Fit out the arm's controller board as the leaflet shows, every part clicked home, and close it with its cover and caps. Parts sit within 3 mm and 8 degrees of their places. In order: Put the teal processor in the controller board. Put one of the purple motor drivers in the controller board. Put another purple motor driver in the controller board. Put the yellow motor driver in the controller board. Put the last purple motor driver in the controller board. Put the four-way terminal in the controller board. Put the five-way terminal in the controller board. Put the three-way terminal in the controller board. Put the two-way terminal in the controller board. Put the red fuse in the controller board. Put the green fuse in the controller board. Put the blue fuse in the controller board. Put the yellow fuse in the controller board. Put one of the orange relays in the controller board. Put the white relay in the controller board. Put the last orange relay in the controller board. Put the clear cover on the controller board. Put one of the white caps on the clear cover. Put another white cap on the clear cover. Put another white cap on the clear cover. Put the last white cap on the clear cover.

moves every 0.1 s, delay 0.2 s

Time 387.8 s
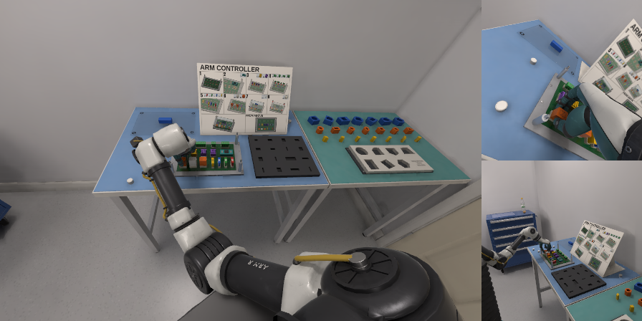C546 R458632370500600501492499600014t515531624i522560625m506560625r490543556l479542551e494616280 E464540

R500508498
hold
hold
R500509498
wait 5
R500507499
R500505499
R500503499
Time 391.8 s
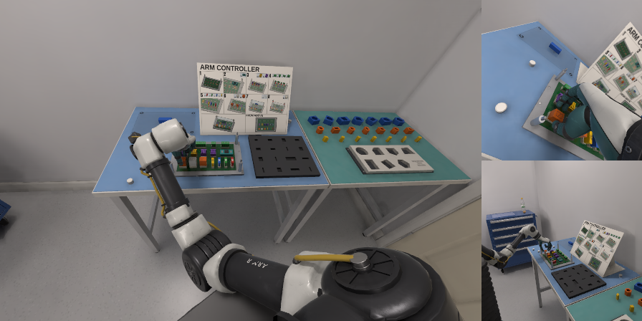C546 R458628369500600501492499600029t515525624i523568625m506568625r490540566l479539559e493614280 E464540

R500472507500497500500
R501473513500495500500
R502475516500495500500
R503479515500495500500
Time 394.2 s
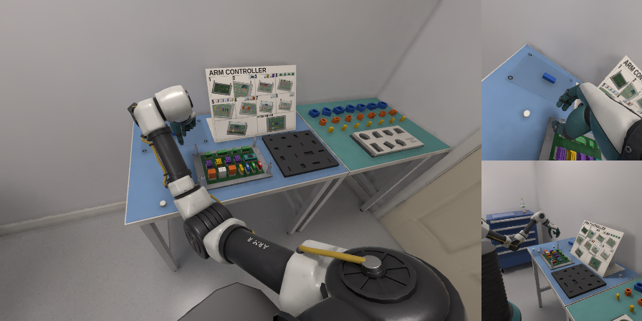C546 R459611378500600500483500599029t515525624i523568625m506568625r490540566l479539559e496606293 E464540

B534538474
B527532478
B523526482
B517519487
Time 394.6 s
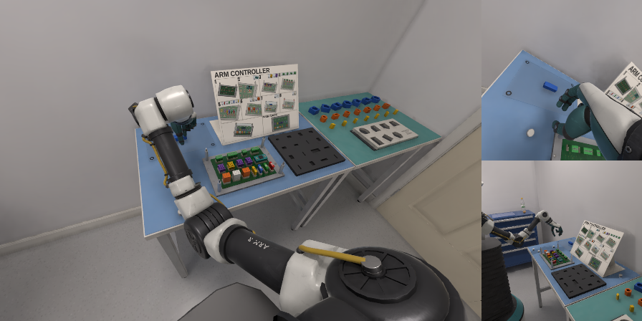C546 R460611377500600500483500599029t515525624i523568625m506568625r490540566l479539559e495606293 E464540

B510512493
hold
hold
hold
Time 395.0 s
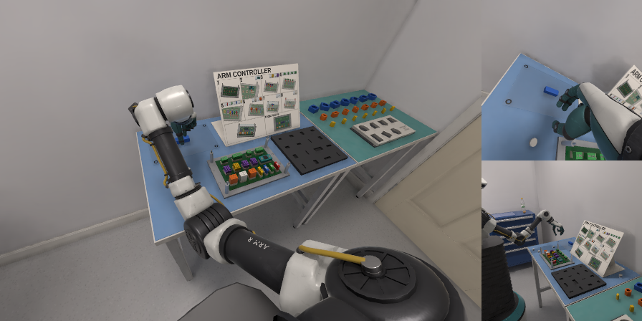C547 R460611377500600500483500599029t515525624i523568625m506568625r490540566l479539559e494606293 E464540

hold
hold
hold
hold
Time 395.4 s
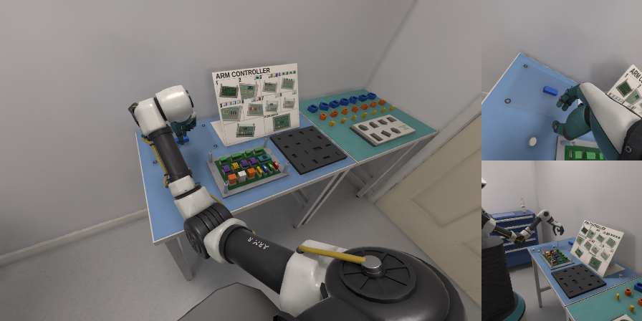C546 R459611378500600500483499599029t515525624i523568625m506568625r490540566l479539559e492606293 E464540

hold
R499499502500499500500t500496500i500504500m500504500
R498501506500498500500
R495503512500496500500
R493506517500494500500
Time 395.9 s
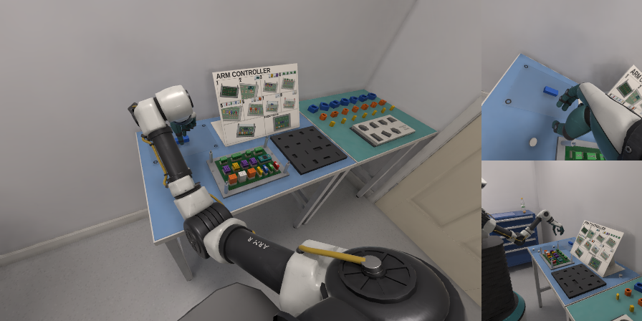C546 R459611378500600500482500598030t515524624i523569625m506569625r490540566l479539559e493606294 E464540

R492507522500492500500
R492508525500491500500
R491508526501491500500
R491508525501492501500
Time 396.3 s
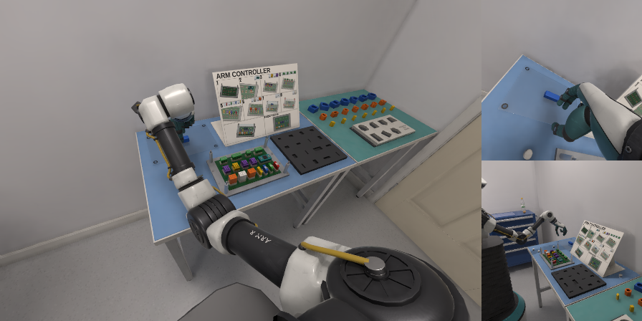C546 R457614385500600500475500597036t515521624i523572625m506572625r490540566l479539559e494603299 E464540

R491509525501492501500
R492509524500491500500
R493513520500493500500
R494516517501496501500
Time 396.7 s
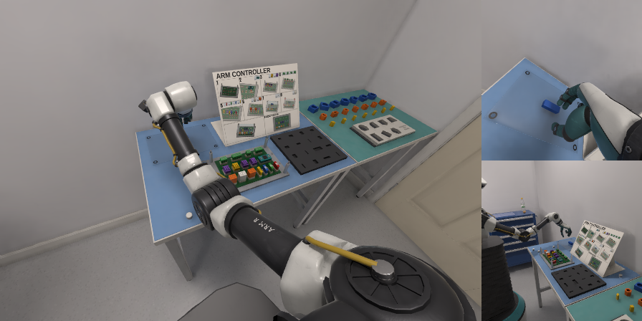C547 R453618396500600500463500593036t515521624i523572625m506572625r490540566l479539559e496596306 E464540

R495519511501498501500
R496519507
R497515503
R499509502
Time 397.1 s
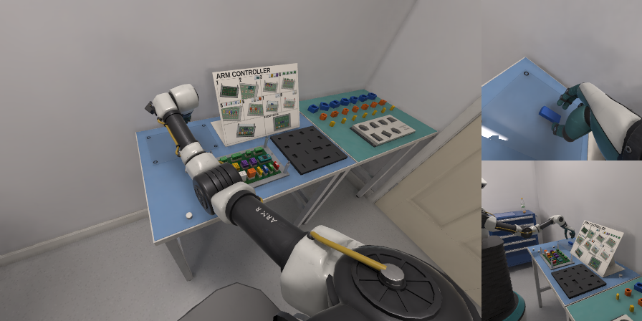C547 R451625403500600499456501590036t515521624i523572625m506572625r490540566l479539559e496589311 E464540

R500502500
R500499499
hold
hold
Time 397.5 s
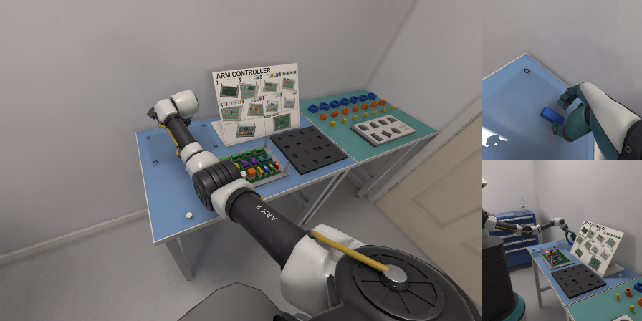C547 R450630405500600500456500590036t515521624i523572625m506572625r490540566l479539559e496588312 E464540

hold
R499500498
R499502498
R499505498501500499500
R500507499
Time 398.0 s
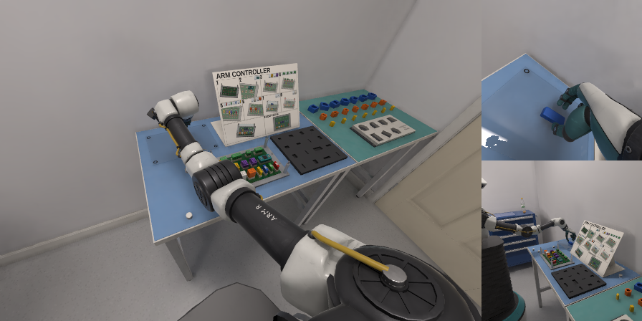C547 R450631405500600500456500590036t515521624i523572625m506572625r490540566l479539559e496588312 E464540

R500509499
R501509499
R500507499
R500506498
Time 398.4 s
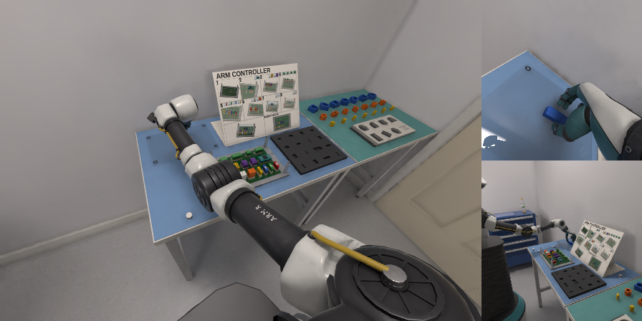C547 R450634405501600500456500590036t515521624i523572625m506572625r490540566l479539559e496588311 E464540

hold
hold
hold
hold
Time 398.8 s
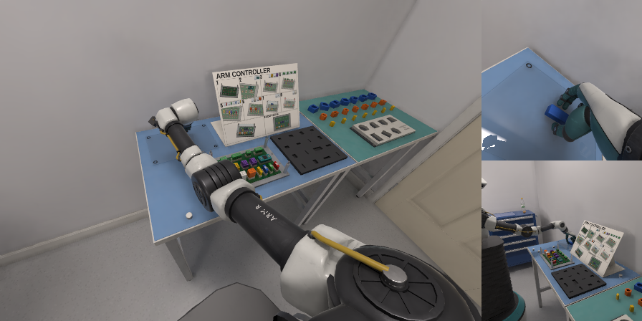C547 R450637405500600500456500590036t515521624i523572625m506572625r490540566l479539559e496588311 E464540

hold
hold
R501498498
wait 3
Rt500505500i500495500m500496500
hold
Ri500495500m500496500
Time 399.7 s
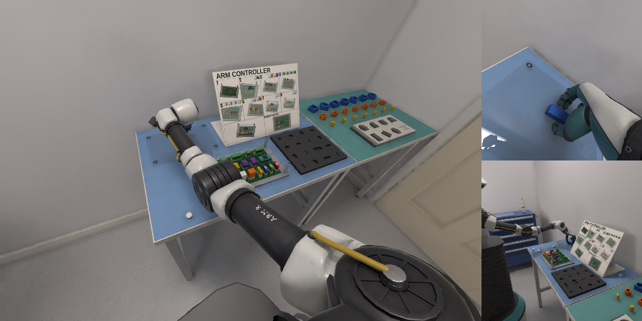C547 R450637405500600500456500590036t515521624i523572625m506572625r490540566l479539559e496588311 E464540

Rt500503500i500495500m500496500
Rt500503500i500495500m500496500
Rt500503500i500495500m500496500
Rt500503500i500494500m500496500
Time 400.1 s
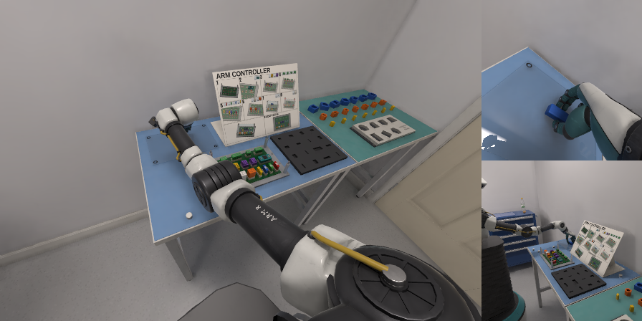C547 R450637405500600501456500590025t515526624i523565626m506567625r490540566l479539559e496588311 E464540

Rt500499500i500494500m500496500
Ri500500499m500496500
Rm500495500
Rt500501500i500499499m501500500
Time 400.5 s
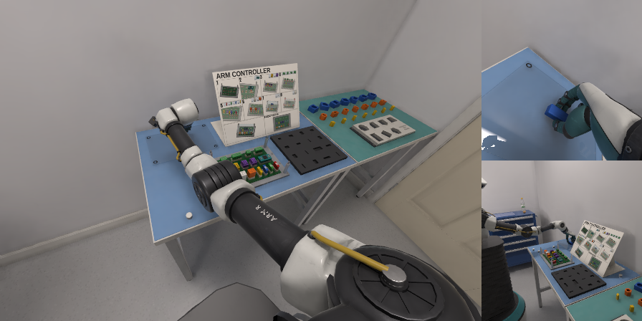C547 R450637405500600501456500590020t515527624i524561626m506562625r490540566l479539559e496588311 E464540

Rt501516496i499490498m500494497r500500499l500500499
Rt503530490i498483495m499488493r500500497l500500497
Rt505538483i496479492m498482491
R500496497m499483491r500500497
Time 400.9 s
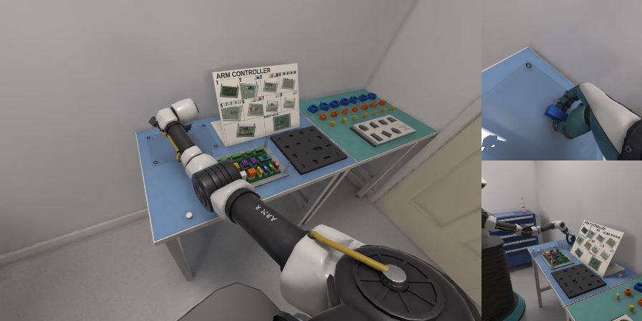C547 R450637405500600501456500590018t515528624i524560625m507561625r490540565l479539559e496588311 E464540

R500493497t505537483i496479491m500482491r500500497l501501498
R500491498i498478491l501501498
R500491499500500500500r499500497l500501498
R500491499
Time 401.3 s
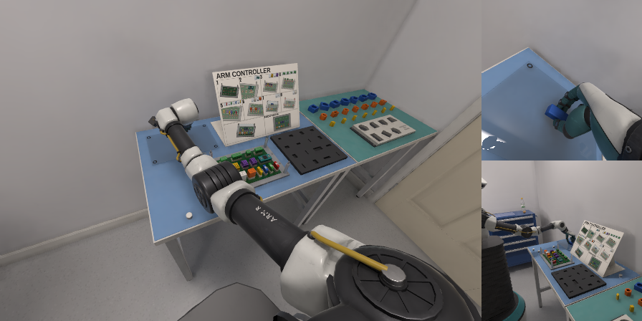C547 R450637405500600500456500590016t515529624i522560626m507560625r491540561l479540555e496589311 E464540

R501491499i496479491r500501497l500500498
R501489498
R500488497r500501498l500501498
R499485496
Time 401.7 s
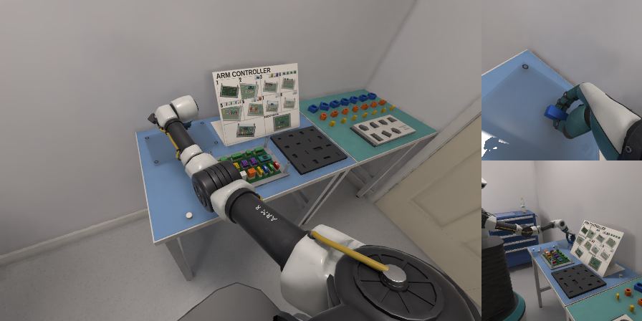C547 R450634405500600500456500590016t515529624i525559626m508560625r490541558l479541553e496588311 E464540

R499482495
R500479494r500501499l500501499
R501478493
R502477492
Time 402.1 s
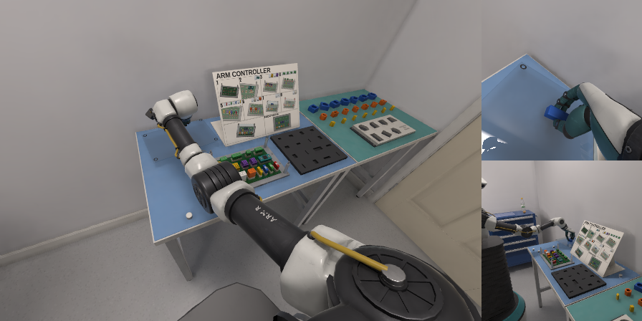C547 R450629404500600500456500590016t514529624i526558626m508560625r490541557l478542552e496589311 E464540

R504477491t507538483r499501499
R505478490
R505480489
R504481489
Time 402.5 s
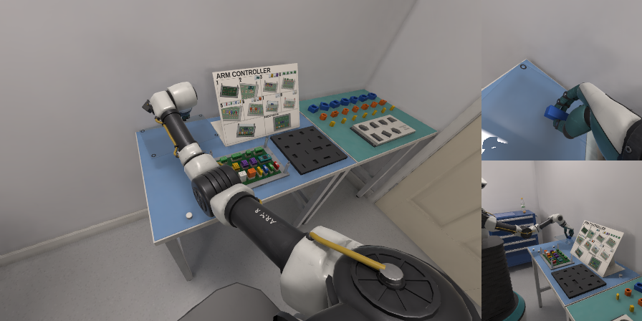C547 R451621401500600500456500590016t514529624i526558626m508560625r490543556l478542551e496591310 E464540

R504482489
R502484491
R501489493t508538482
hold
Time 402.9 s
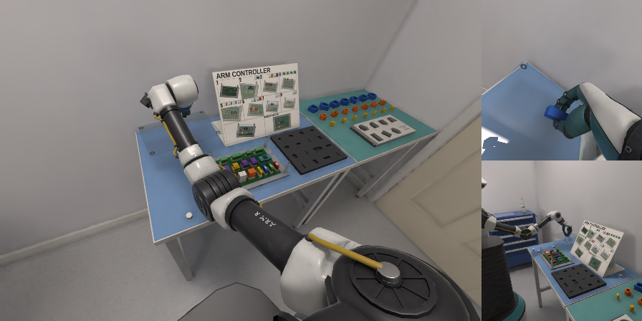C547 R453614397500600501456500590016t514529624i526558626m508560625r490543556l478542551e496593308 E464540

hold
hold
Ri494479490
hold
hold
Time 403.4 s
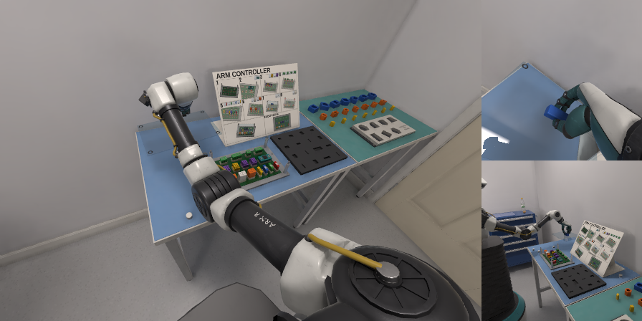C547 R453613397500600500456500590016t516529624i526559626m508560625r490543556l478542551e496593308 E464540

R501497498
R501497497
R502497495
R503497493
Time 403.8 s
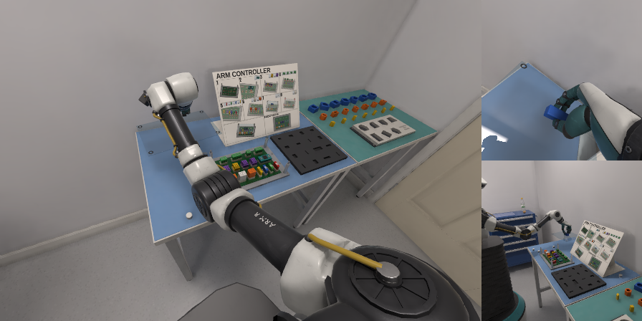C547 R453613396500600500456500590016t516529624i527558625m508560625r490543556l478542551e496593308 E464540

R504497491500501500500
R506497489t508538482i492479490
R507498487500501500500
R508498485500501500500
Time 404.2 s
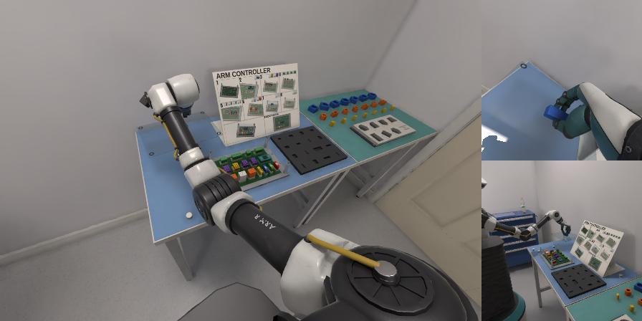C547 R454613394500600500457500590016t516529624i527558625m508560625r490543556l478542551e496596306 E464540

R508498483
R510497482500501500500
R511497480500502500500t509539482i489480490
R512497479
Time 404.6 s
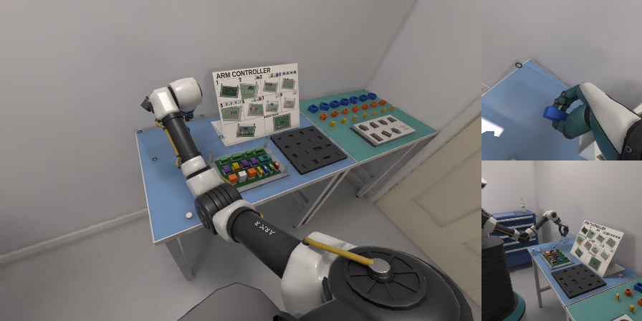C547 R457613389500600500458500591015t516528624i531556625m508560625r490543556l478542551e498601303 E464540

R512497478499502500500t510540481
R512498479m498486493
R512498479500502500500t502540482m498490495
R512498478t497539482m499492496
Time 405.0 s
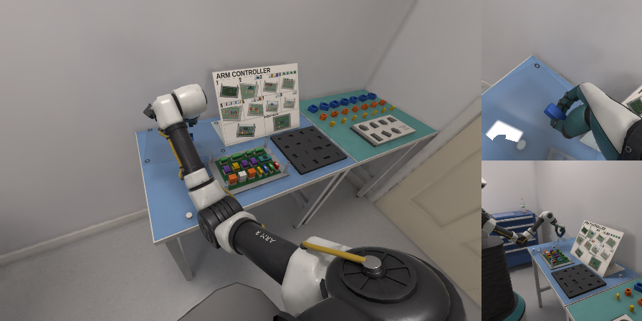C547 R462613381500600500460500592015t522527624i522559626m507555623r490543556l478542551e499607298 E464540

R512496478500502500500
R513496480t495537483
R514497483499501500500
R516498488499501500500t494537483
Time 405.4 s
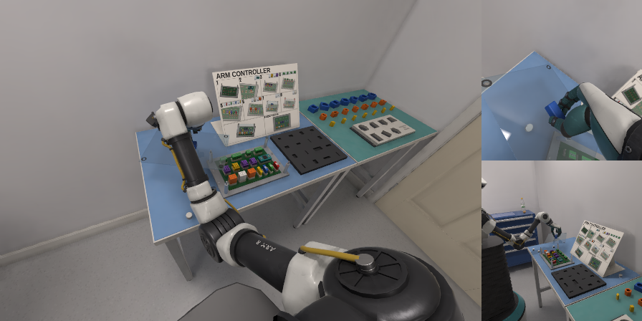C547 R467613373499600501462499593014t525529624i521561626m506555624r490543556l478542551e500612292 E464540

R518498492
R521498494
R522497497t496537483m498489494
R523497500
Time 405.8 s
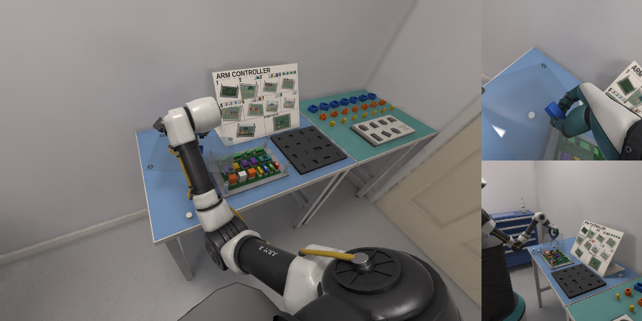C546 R473613368499600500464500593015t522529624i521561626m507557624r490543556l478542551e504616290 E464540

R524498501
R524498501t499536483m500485493
R524498501
R524496501
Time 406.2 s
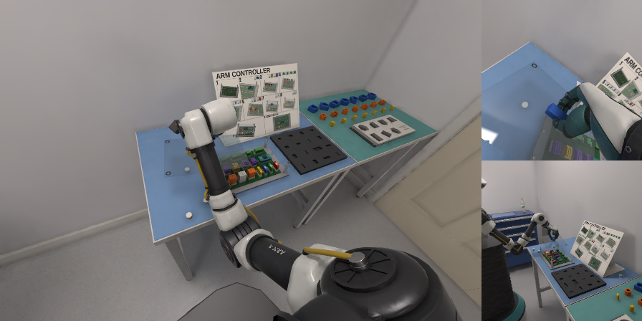C546 R482613368499600500464500593016t516530624i521561626m505560625r490543556l478542551e513619292 E464540

R524497501
R524497501
R524498501
R524498501
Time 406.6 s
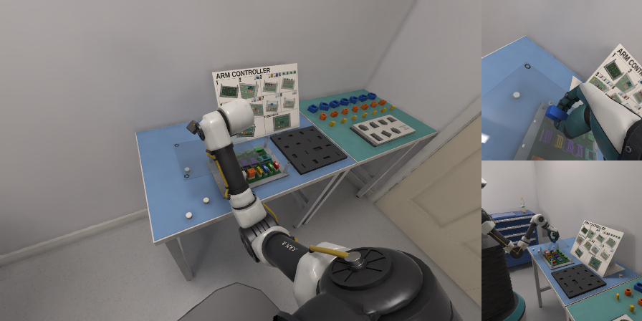C547 R492613368499600500464500593016t512529624i521559626m505560626r490543556l478542551e526620296 E464540

R523498502
R523497502
R523497502
R523497502
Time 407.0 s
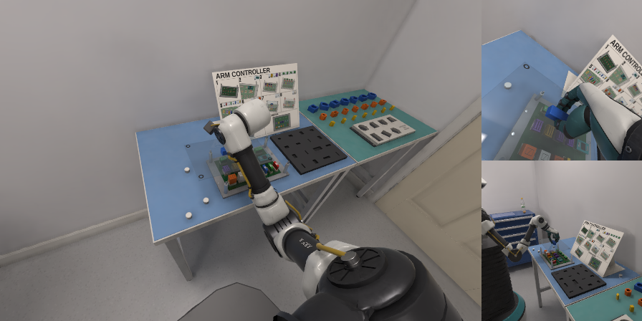C547 R502613369499600500464500593016t512529624i521559626m505560626r490543556l478542551e543619298 E464540

R522498502t505536484m500483492
R519499501
R516499501
R514499501
